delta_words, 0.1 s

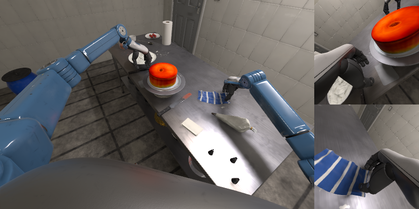R 501 627 657, 2 100 5, 24 -6 97, 67, tips 21 23 177, 30 111 178, 6 111 178, -18 112 172, -39 115 155. L -114 519 862, 0 100 0, -91 0 -40, 60, tips 21 -26 177, 30 -107 178, 6 -107 178, -18 -108 172, -39 -110 155. Camera 652, 0 75 66, 100 0 0

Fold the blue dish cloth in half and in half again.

R up 2 tipaway 0 close 2t500502500i500500500m500500500r500500500l500500500 L right 0 open 1t500500500i500500500m500500500l500500500
